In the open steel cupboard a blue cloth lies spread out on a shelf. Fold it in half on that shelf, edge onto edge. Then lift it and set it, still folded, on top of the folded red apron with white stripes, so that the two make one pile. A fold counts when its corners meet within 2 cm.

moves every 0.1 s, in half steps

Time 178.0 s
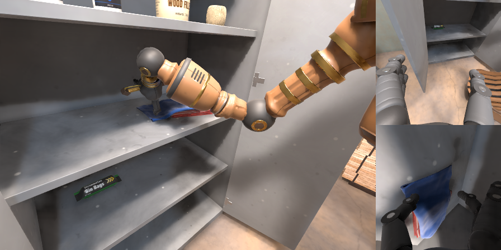C527 R468562412484573567451436558080t500450645i523601631m500548647r477603629e556552369 L507599196461542582591501542126t500576645i523426647m500426647r477426647e606535150

Re486530508 L500540500e500540500
Re486530508 L500538500e500538497
Re486526508 L500534500e500534497
Re488522507 L502530499e500530497
R500500500e491518504 L502526499e500526500
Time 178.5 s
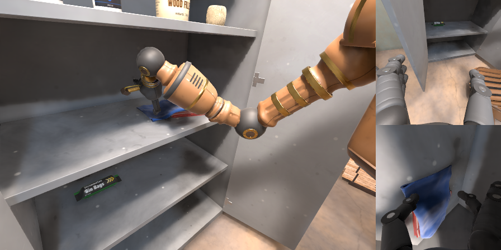C527 R468562412484573567451436558080t500450645i523601631m500548647r477603629e553560370 L507609196461541582591501542126t500576645i523426647m500426647r477426647e606546149

Re492514503 L501520502e500522500
L501514502e500514500
hold
hold
L500500500
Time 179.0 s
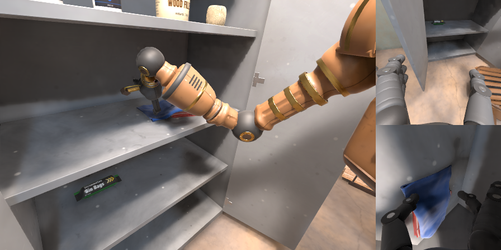C527 R468562412484573567451435558080t500450645i523601631m500548647r477603629e551562371 L507613196461542582591501542126t500576645i523426647m500426647r477426647e606549149

hold
hold
R500504503491492504500
R499506506482486509500
R502504509480484513500
R502502509480484513500t500497500m500503500
